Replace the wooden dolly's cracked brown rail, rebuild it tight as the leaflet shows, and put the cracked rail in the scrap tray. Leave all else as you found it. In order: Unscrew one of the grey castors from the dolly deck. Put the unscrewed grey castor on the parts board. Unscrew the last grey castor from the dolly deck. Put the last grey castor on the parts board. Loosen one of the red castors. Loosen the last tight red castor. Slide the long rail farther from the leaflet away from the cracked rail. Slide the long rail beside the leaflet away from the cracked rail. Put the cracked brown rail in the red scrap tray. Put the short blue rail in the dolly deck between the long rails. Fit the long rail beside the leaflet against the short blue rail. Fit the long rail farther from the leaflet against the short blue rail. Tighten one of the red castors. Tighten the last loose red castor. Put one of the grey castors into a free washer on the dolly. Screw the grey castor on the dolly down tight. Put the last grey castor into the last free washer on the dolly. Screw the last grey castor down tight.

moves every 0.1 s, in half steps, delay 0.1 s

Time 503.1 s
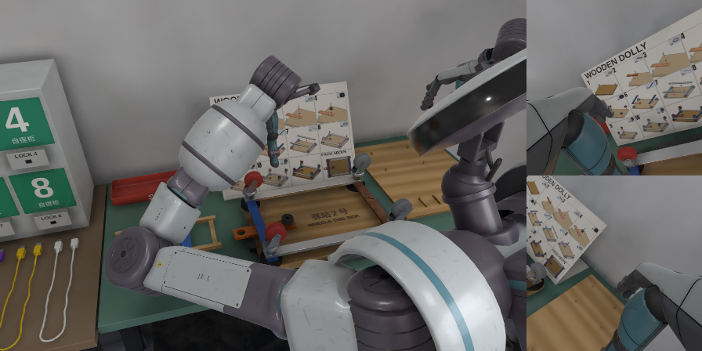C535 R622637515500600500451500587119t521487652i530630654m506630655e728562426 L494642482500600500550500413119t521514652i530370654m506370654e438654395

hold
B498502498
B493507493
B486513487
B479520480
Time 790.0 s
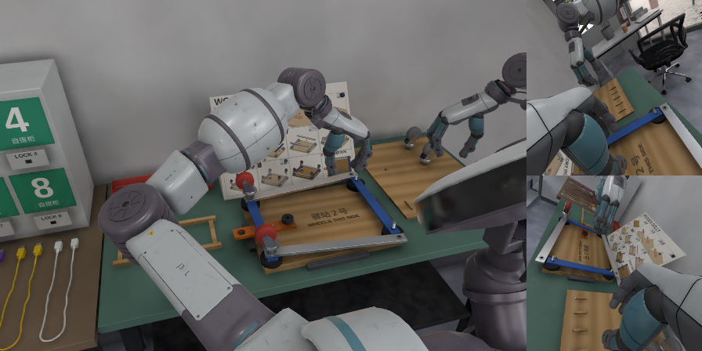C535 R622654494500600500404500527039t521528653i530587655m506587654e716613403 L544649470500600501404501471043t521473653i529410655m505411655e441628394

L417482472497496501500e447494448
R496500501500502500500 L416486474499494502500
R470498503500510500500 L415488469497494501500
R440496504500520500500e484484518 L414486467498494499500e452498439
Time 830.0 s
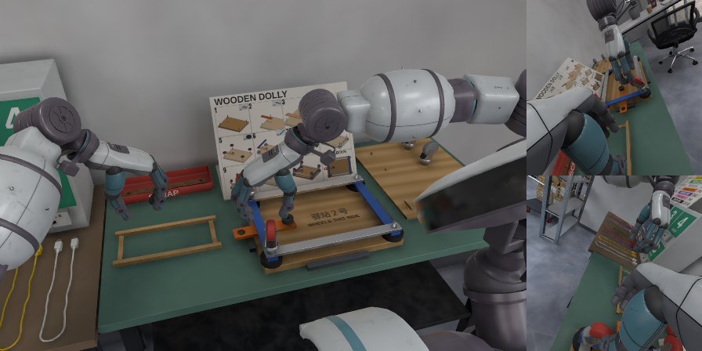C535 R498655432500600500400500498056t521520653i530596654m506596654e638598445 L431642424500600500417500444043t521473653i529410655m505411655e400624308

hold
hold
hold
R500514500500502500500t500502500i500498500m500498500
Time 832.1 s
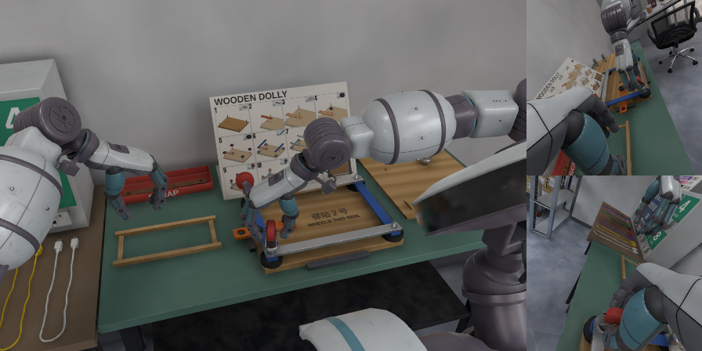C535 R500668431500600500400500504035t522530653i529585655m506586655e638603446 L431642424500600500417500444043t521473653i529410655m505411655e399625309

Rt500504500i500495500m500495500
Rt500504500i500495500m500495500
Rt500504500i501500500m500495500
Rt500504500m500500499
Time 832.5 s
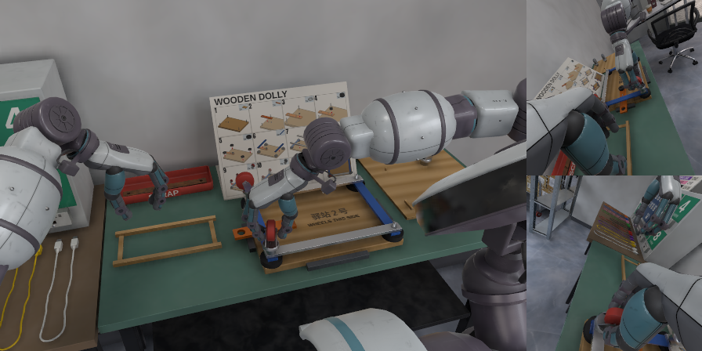C535 R499668431500600500400500504026t522534653i529581655m506581655e638603446 L431642424500600500417500444043t521473653i529410655m505411655e399625308

Rt500500499i500497499m500499499
Rt501510497i500490498m500495498
Rt501520494i499484496m500490497
Rt502527492i499480494m500488496
hold
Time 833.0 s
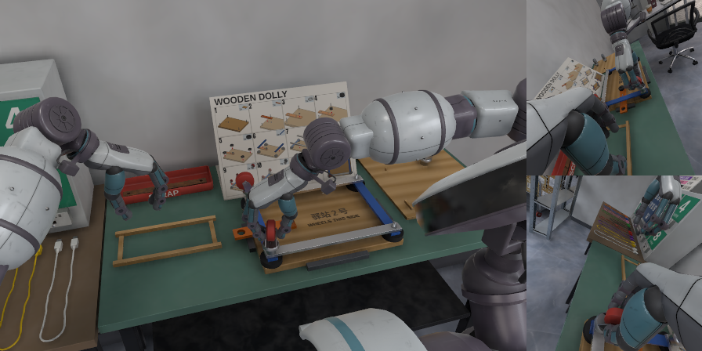C535 R499668431500600500400500504021t522537653i530579655m505579654e638603446 L431642424500600500417500444043t521473653i529410655m505411655e399625308

Rt503526491
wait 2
R502500501500516500500
R502500501500532500500
R503500499500540500500e495468494
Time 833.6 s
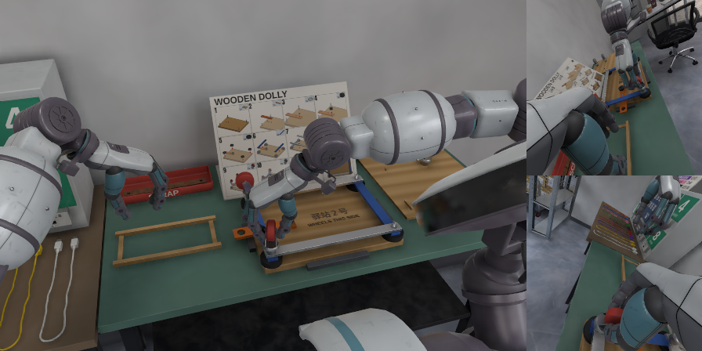C535 R500668431500600499401500511021t522538653i529579655m505579655e638601446 L431642424500600500417500444043t521473653i529410655m505411655e400625309

R503500499500540500500
R503500499503540499500
R503500499503540499500
R503500499500540500500
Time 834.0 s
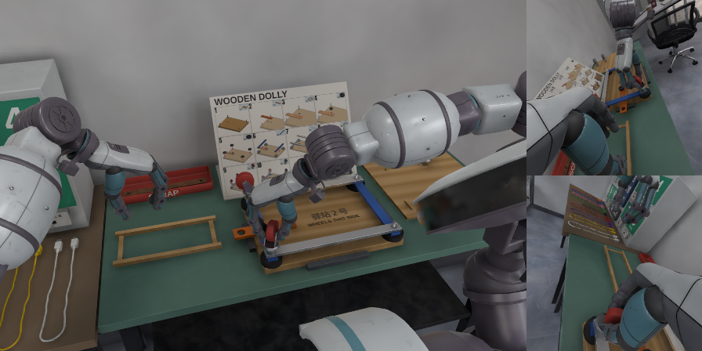C535 R500668431500600500408500538021t522538653i529579655m505579655e636597446 L431642424500600500417500444043t521473653i529410655m505411655e400624308

R503500499500540500500e477486499
R503500499501540498500
R501500498501540498500t502525491i500481493
R501500498501540498500e465480498
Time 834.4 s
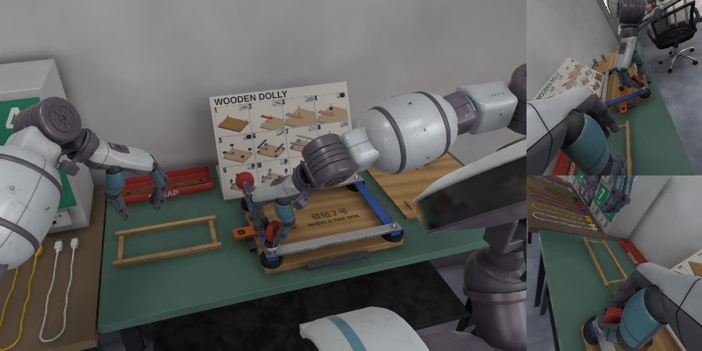C535 R500668431499600500420500560021t522538653i529579655m505579655e633595445 L431642424500600500417500444043t521473653i529410655m505411655e400624308

R501500496501540498500
R501500496501540498500
R501500496501540498500
R501500496501540498500
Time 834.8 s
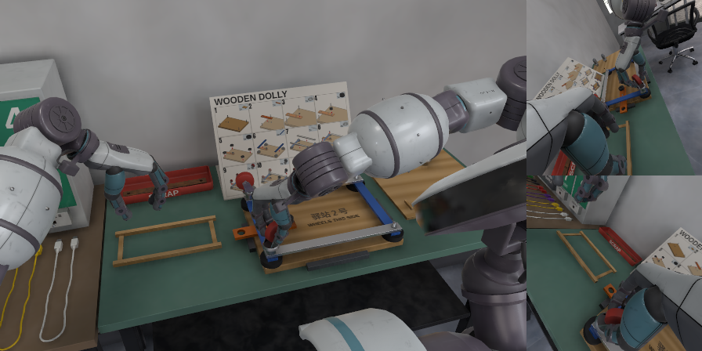C535 R500668431499600499443500582021t520537652i530578654m505579655e624592445 L431642424500600500417500444043t521473653i529410655m505411655e399625309

R501498496501540498500e455484496
R501498496501540498500
R501498496502540501500
R501498496500540500500e454490492
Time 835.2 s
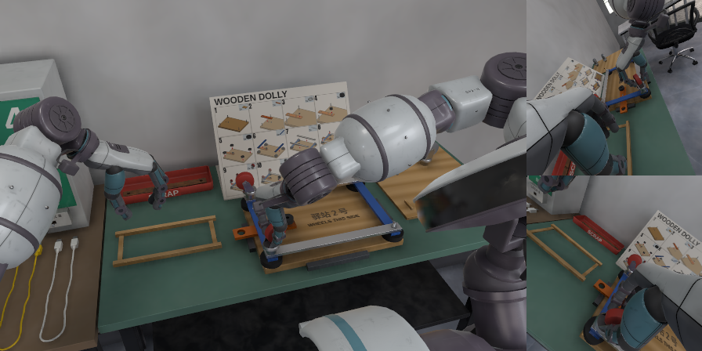C535 R500668431500600500465500594021t519537652i531578654m505580655e617590445 L431642425500600500417500444043t521473653i529410655m505411655e400623308

R501498496501536498500
R501498498501524498500t507525492
R501498498501510498500
hold
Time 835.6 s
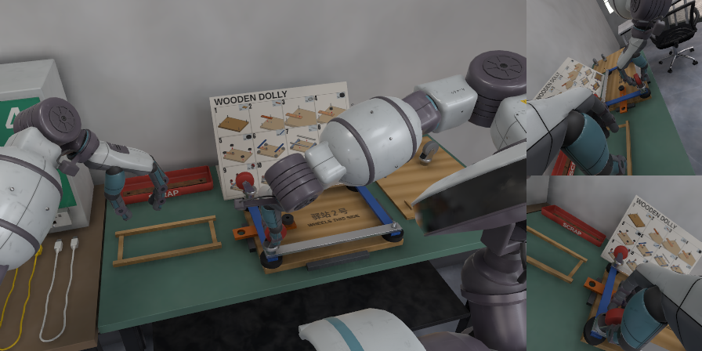C535 R500668430499600500488500599020t518538652i531577654m505580655e610589444 L431642424500600500417500444043t521473653i529410655m505411655e399625309

hold
R501498498500508500500t508525492m501488495
R501498496500516500500
R501498496501520498500
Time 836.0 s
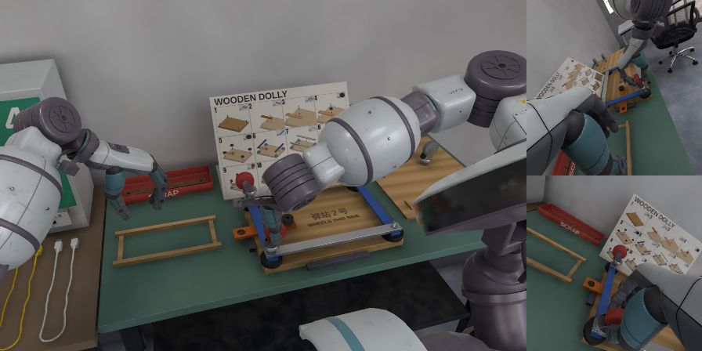C535 R500668430499600500490500600020t518538652i531577654m505580655e609589444 L431642424500600500417500444043t521473653i529410655m505411655e400625309

R501498498501520498500
R501498496500520500500t509525492
R501498496500520500500
hold
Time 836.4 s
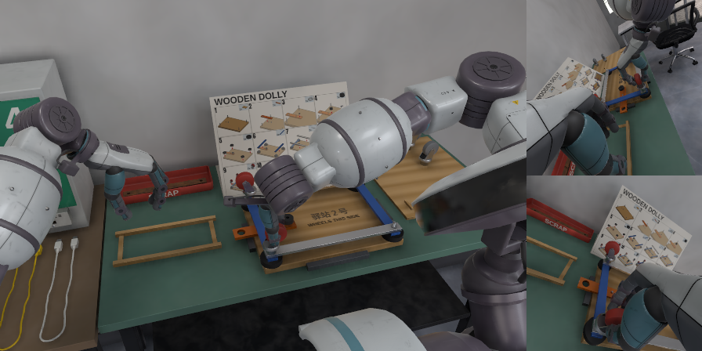C535 R500668430499600500504500600020t518538652i531578654m505580655e605589443 L431642424500600500417500444043t521473653i529410655m505411655e399625309

hold
Rt510525492
hold
R501498498498504499500
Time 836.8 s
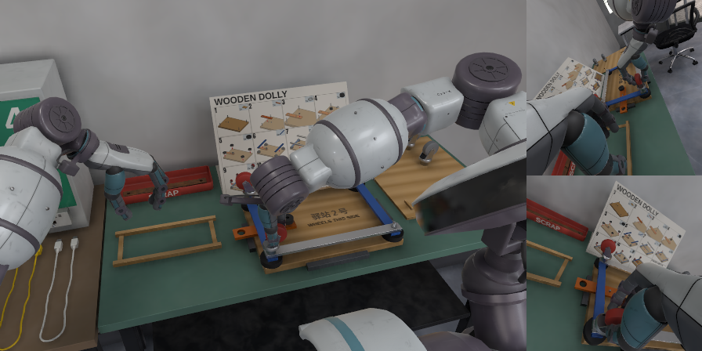C535 R500668430500600501509500600020t519538652i531577654m505580655e603589443 L431642424500600500417500444043t521473653i529410655m505411655e400625309

R501498498498510499500
R499498496500518500500e478496495
R499498496501522498500t511526492
R499498497501524498500
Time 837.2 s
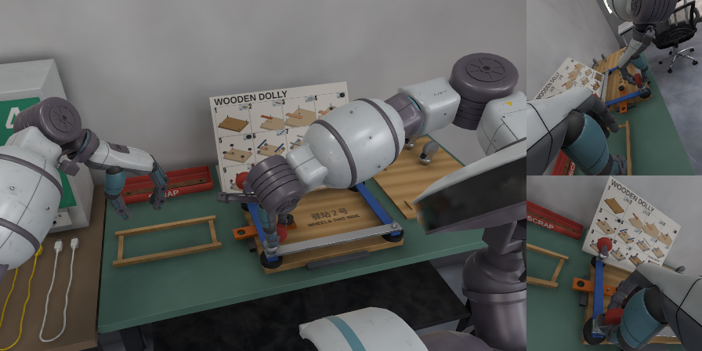C535 R500668430499600500517500599020t519538652i531578654m505580655e602589443 L431642425500600500417500444043t521473653i529410655m505411655e400625308

R499498497500524500500
R499498497500524500500e477494493
R499498496500524500500e475474486
R499498497501522498500e474462482
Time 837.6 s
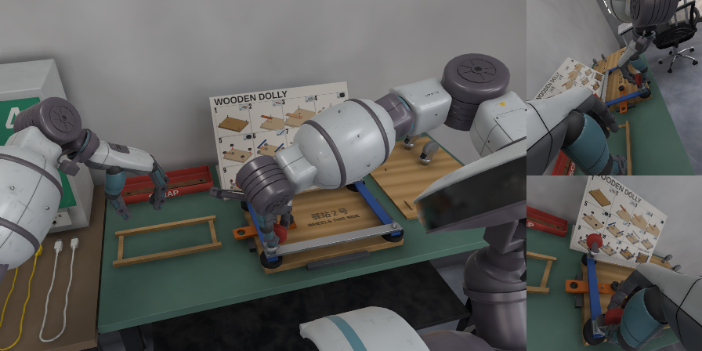C535 R501668430499600500532500595020t519538652i531577654m505579655e597589442 L431642424500600500417500444043t521473653i529410655m505411655e400624308

R499498497501514498500
hold
Rt513526491
hold
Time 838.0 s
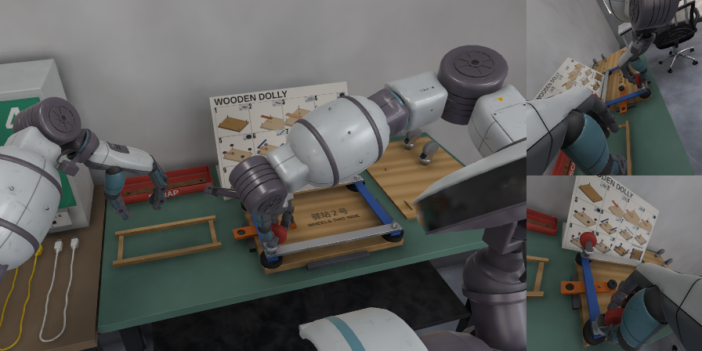C535 R500668430500600500539500592020t519538652i531577654m505580655e594585440 L431642424500600500417500444043t521473653i529410655m505411655e400624308

R501498498500504500500
R499498497500512500500e490496497
R499498497500520500500
R499498497500524500500
R499498497500526500500e475484486
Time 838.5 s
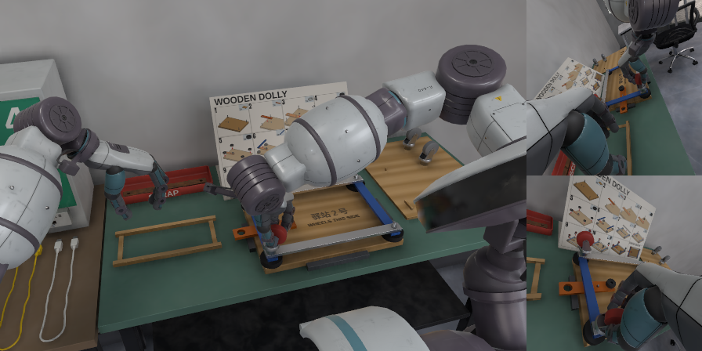C535 R500668430500600500546500589020t519538652i531577654m506580655e592585439 L431642424500600500417500444043t521473653i529410655m505411655e400624308

R499498497500528500500e471464478
R499498497500528500500
R499500497500526500500t514526491
R499500497499526497500e479502493
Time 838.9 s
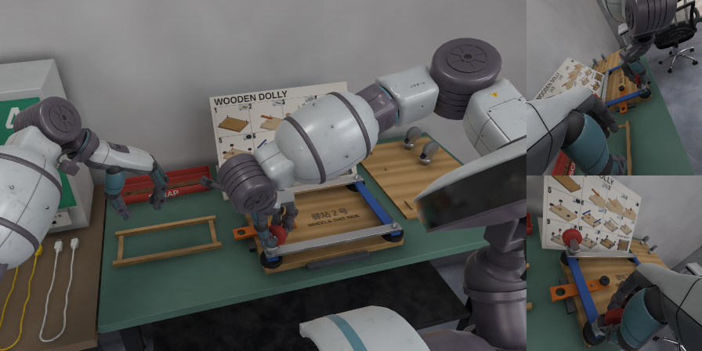C535 R500668430499600501559500581021t519538653i531577654m506580655e589580437 L431641424500600500417500444043t521473653i529410655m505411655e400624308

R496500499499526497500
R496500499500526500500e479488487
R499498497500518500500
Rt517526491i498483494m500486494
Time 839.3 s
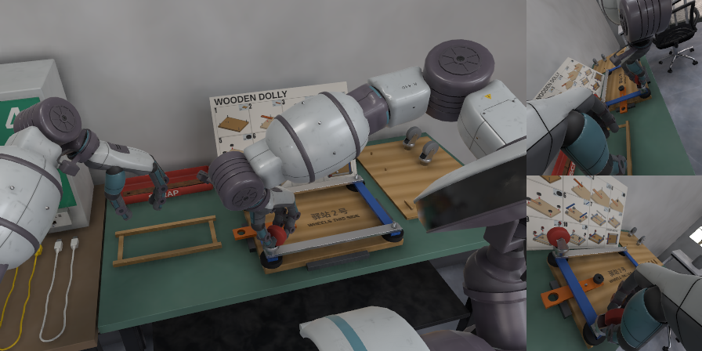C535 R500668430500600501572500569021t518538652i531577654m506581655e585579435 L431642424500600500417500444043t521473653i529410655m505411655e400624308

hold
hold
Rt512520494i499487496m500490496
Rt505507499i500496499m500496499
Rt500499500i501500500m500501500
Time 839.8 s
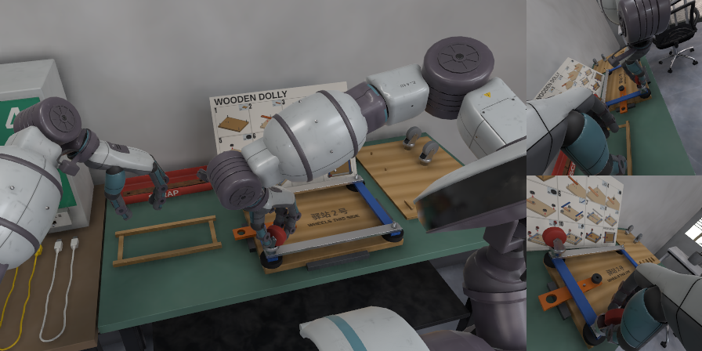C535 R500668430500600500572500569021t518537652i530577654m506581655e584579435 L431642424500600500417500444043t521473653i529410655m505411655e400624308

Ri500501500
R499500497t500499500
Ri500500499m500500499
Rt501497500i500502500m500502500
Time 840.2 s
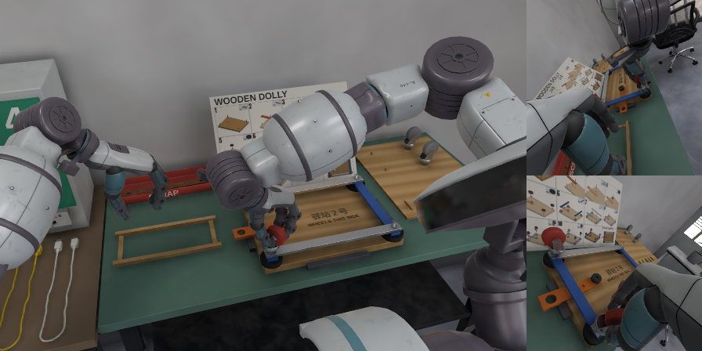C535 R500668429500600500573500568026t518535653i530580655m506584656e584579434 L431642424500600500417500444043t521473653i529410655m505411655e400624308

Rt502493500i500507500m500505499
Rt502490500i499512500m500509499
Rt502489501i499513500m500512499
Rt502489500i499512500m500511500
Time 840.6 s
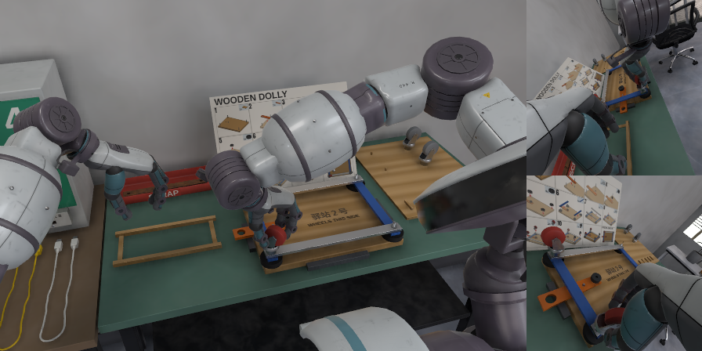C535 R500668429500600500574500568037t519530653i530586654m506589655e584579434 L431642424500600500417500444043t521473653i529410655m505411655e400624308

Rt501491500m500506500
Rt501495500i500504500
hold
hold
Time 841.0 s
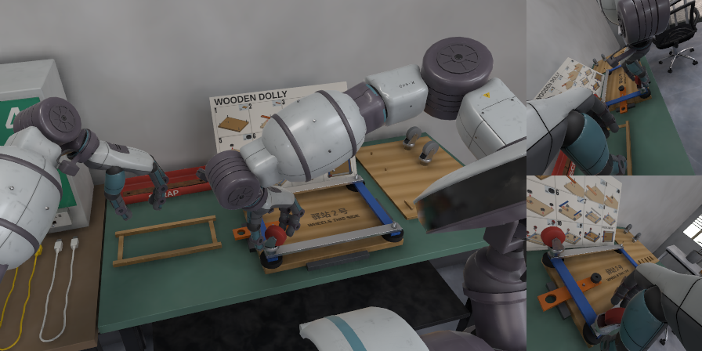C535 R500668429500600500574500568060t521518653i530598654m506599654e584579434 L431642424500600500417500444043t521473653i529410655m505411655e400624308

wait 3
R500498500
R500484500
R499470502
R500460500e507474492
R501462498
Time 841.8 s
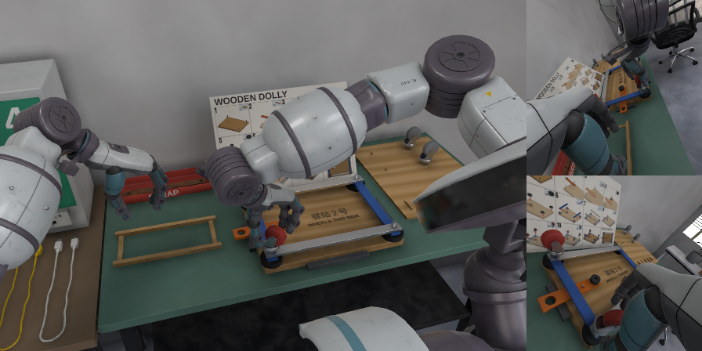C535 R500665429500600500574500568060t521518653i530598654m506599654e585578434 L431642424500600500417500444043t521473653i529410655m505411655e400624308

R501462496
R503464499
R500476500
R500492500
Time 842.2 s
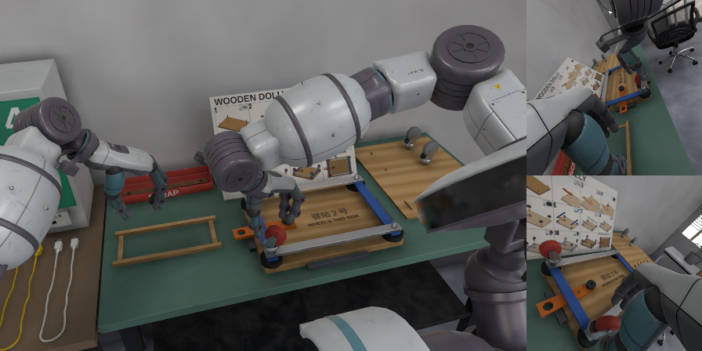C535 R500656429500600500574500568060t521518653i530598654m506599654e587573432 L431642424500600500417500444043t521473653i529410655m505411655e400624308

hold
hold
R498488506500484500500t500499500i500501500m500501500
R496476511500468500500t500495500i500505500m500504500
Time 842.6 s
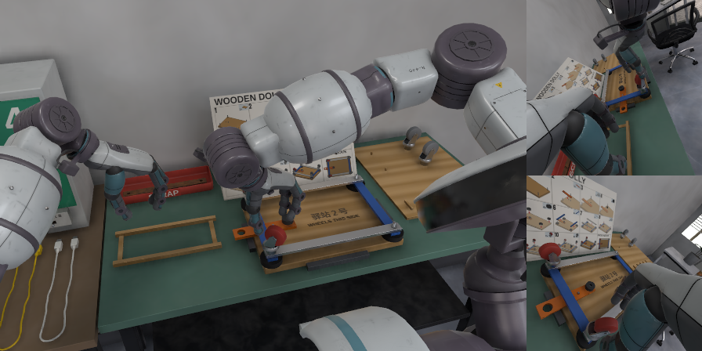C535 R500656429500600500573500568060t521518653i530598654m506599654e586573433 L431642424500600500417500444043t521473653i529410655m505411655e400624308

R492476519500460500500t500492500i500508500m500508500e530482499
R489486522500460500500
R487492523500460500500m500504500
R484492524499460502500
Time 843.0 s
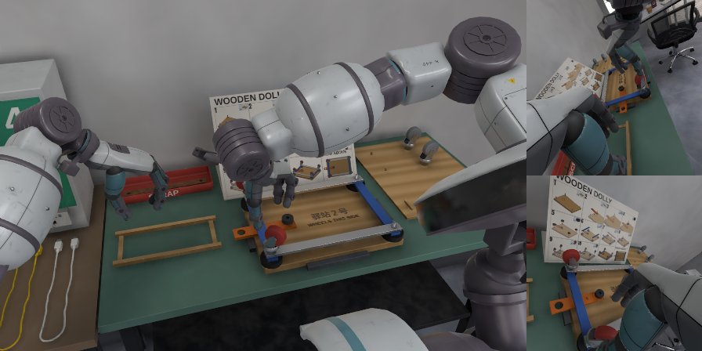C535 R498652433501600500548500587075t521511653i530606654m506606654e592570433 L431642424500600500417500444043t521473653i529410655m505411655e400625308

R485494527501460503500
R486496525501458503500e535500509
R487498523499458502500
R487500523499460502500
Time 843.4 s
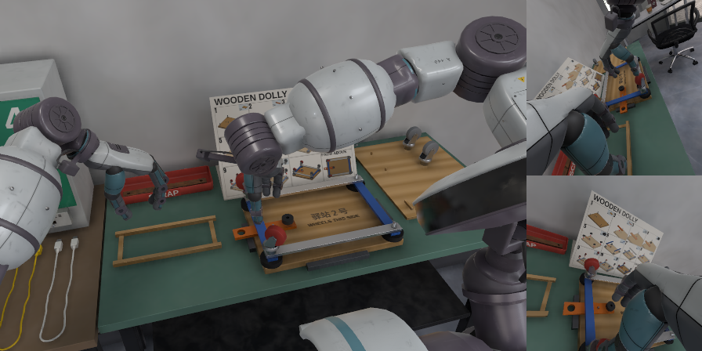C535 R495651438501600500524500597076t521510653i530606654m506606654e597571434 L431642424500600500417500444043t521473653i529410655m505411655e400625308

R486500525499460502500
R485500527499460502500e539544529
R483498526501460503500
R483502526499460502500
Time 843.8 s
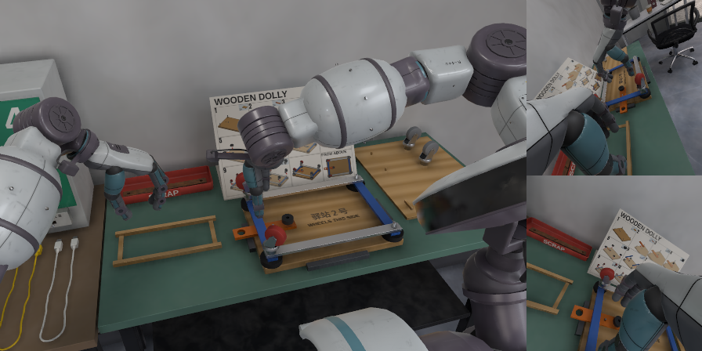C535 R492651443501600500496500600076t521510653i530606654m506606654e604575438 L431641424500600500417500444043t521473653i529410655m505411655e400624308

R484500524499458502500
R482500524499460502500
R483500526499460502500
R483500526499460502500
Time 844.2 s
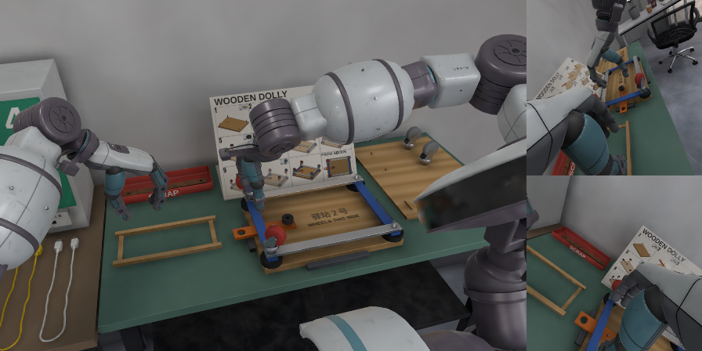C535 R488651448501600500464500593076t521510653i530606654m506606654e612582442 L431642424500600500417500444043t521473653i529410655m505411655e400624308

R483500526499460504500e531524510
R483502526499460504500
R483502526499460502500
R483500528499458502500
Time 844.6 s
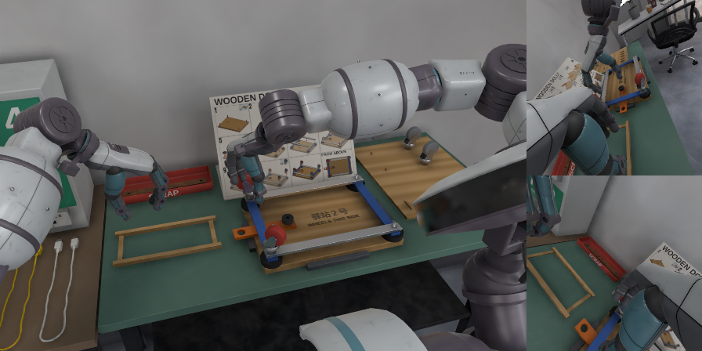C535 R485651454501600500439500579076t521510653i530606654m506606654e617587444 L431642424500600500417500444043t521473653i529410655m505411655e399625308

R483500526499458502500e516526509
R483502526499460502500
R483500526499460502500
R484504524497460501500
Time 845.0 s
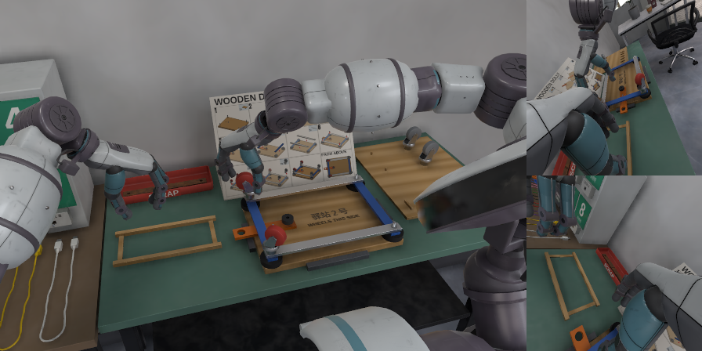C535 R482651459501600500419500558076t521510653i530606654m506606654e619593445 L431642424500600500417500444043t521473653i529410655m505411655e400624308

R483500528499460502500
R483500528499460502500
R483500526499460502500e487534507
R484500524500460500500
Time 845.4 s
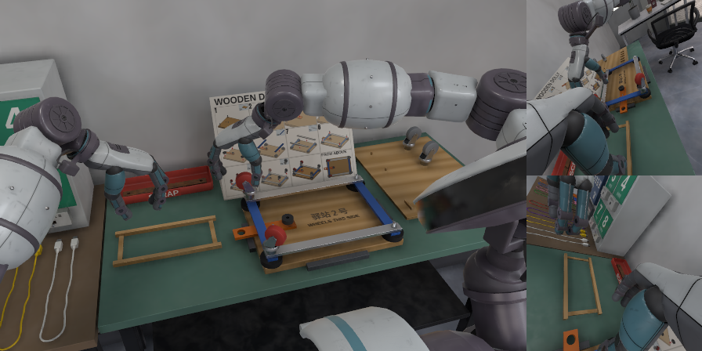C535 R479651464500600500407500536076t521510653i530606654m506606654e618599447 L431642424500600500417500444043t521473653i529410655m505411655e400624308

R484500524500460500500
R483502526500460500500
R483504528499460502500
R482506526499460502500
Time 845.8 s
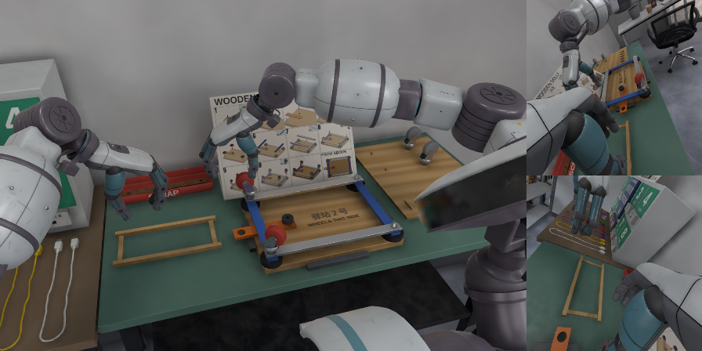C535 R475651470500600500400500504076t521510653i530606654m506606654e611609448 L431642424500600500417500444043t521473653i529410655m505411655e400624308

R485518522500464500500
R488526517501472498500
R495522511501484498500e480514498
R497510503500494500500
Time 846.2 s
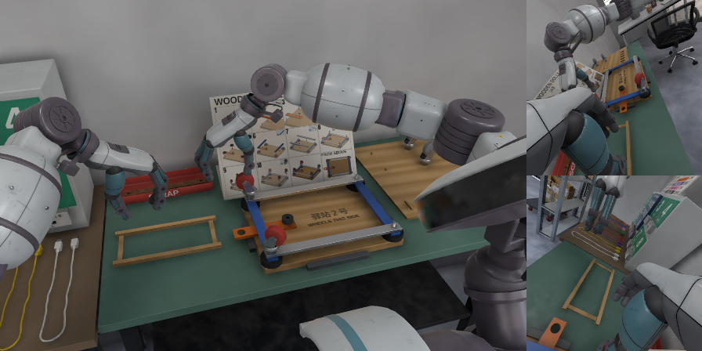C535 R473655473500600500401500485076t521510653i530606654m506606654e605615448 L431642424500600500417500444043t521473653i529410655m505411655e400624308

hold
hold
R503510499
R500520500
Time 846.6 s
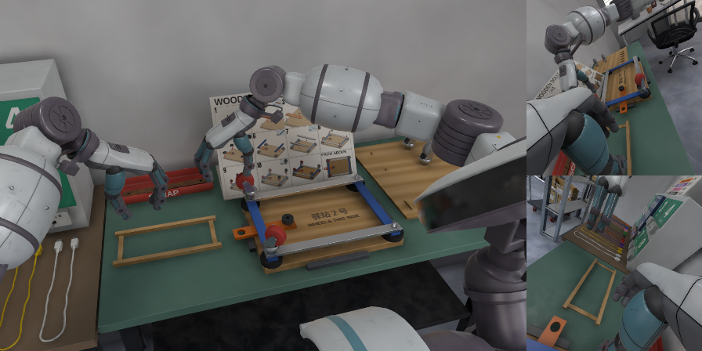C535 R473655474500600500401500484076t521510653i530606654m506606654e604615448 L431642424500600500417500444043t521473653i529410655m505411655e400624308

R500528500
R500526500
R500528500
R499524502
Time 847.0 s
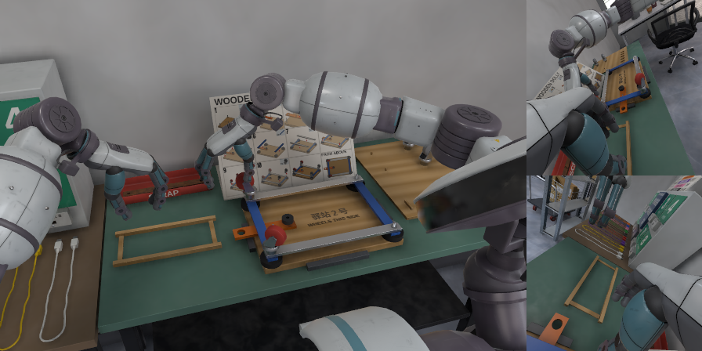C535 R473660473500600500401500484076t521510653i530606654m506606654e604618448 L431642424500600500417500444043t521473653i529410655m505411655e400624308

R489516503
R479506508
R473502513e468494494
R476500516
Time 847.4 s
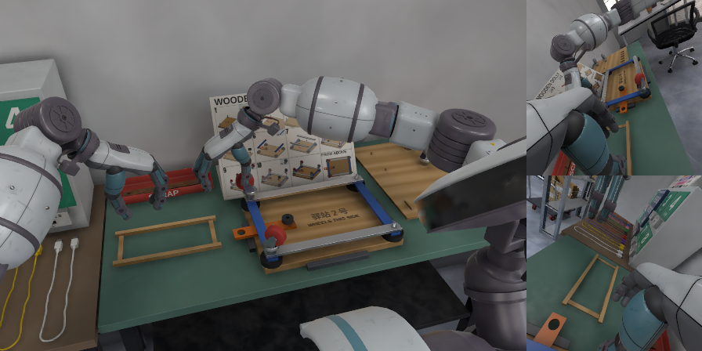C535 R469663475500600499401500484076t522510653i530606654m506606654e600620447 L431642424500600500417500444043t521473653i529410655m505411655e400624308

R481500521
R485500527
R490500531
R497500530t497500500
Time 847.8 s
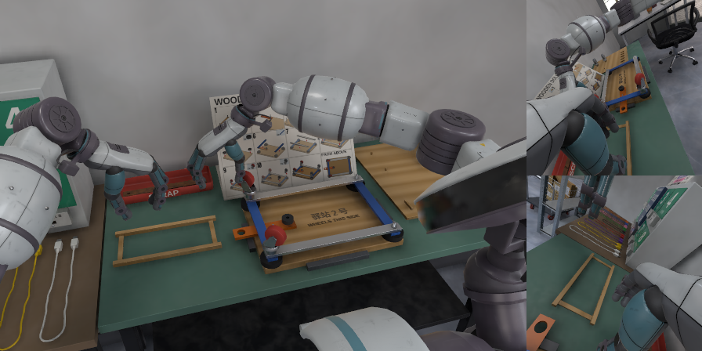C535 R466663480500600499401500484075t523510653i530606654m506606654e594620446 L431642424500600500417500444043t521473653i529410655m505411655e400624308

R503502530
R506502529
R513502527t497498499
R518500524
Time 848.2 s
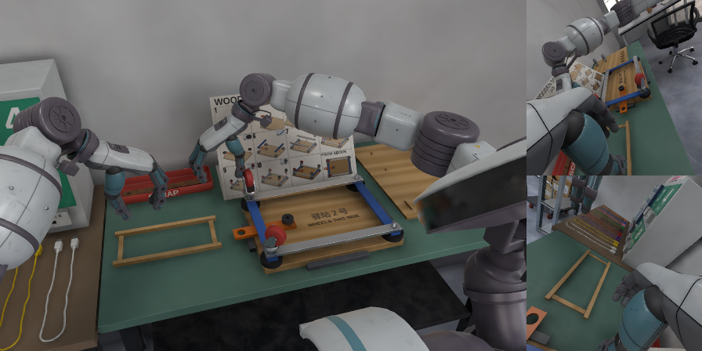C535 R467663486500600500401500484074t521512653i530606654m506606654e593621446 L431642424500600500417500444043t521473653i529410655m505411655e400624308

R523500522
R526500517t499497500e519496506
R528502511t500497500
R530500505
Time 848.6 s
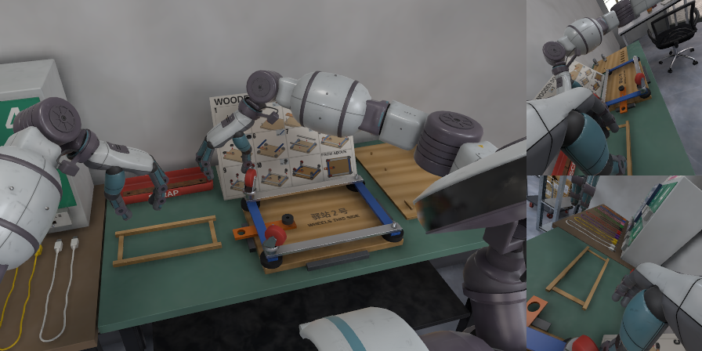C535 R472663489500600500401500484075t519510653i530606654m506606654e596620447 L431642424500600500417500444043t521473653i529410655m505411655e400625308

R530498499t501497500
R527498494t502497500
R525500487
R524500482
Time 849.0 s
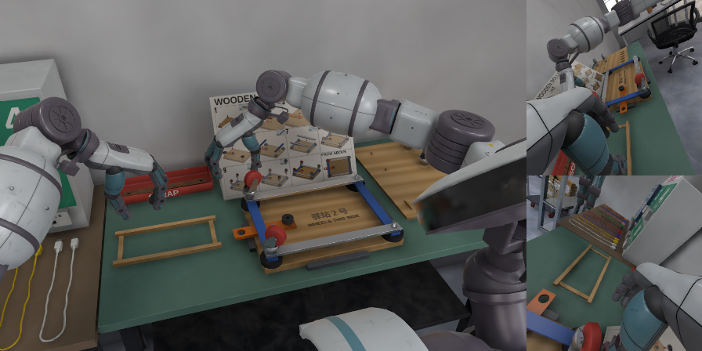C535 R478663488500600500401500484077t520509653i530606654m506606654e603621448 L431642424500600500417500444043t521473653i529410655m505411655e400624308

R522500477t503499501
R516500476e529494503
R509500471
R505500470t502501500
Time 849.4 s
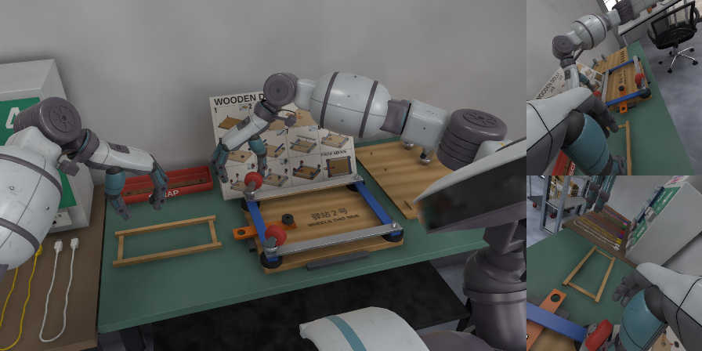C535 R481663483500600500401500484078t521507654i530606654m506606654e609620449 L431642424500600500417500444043t521473653i529410655m505411655e400624308

R499504468
R492500470t502502500
R486500472
R482500476t502502500
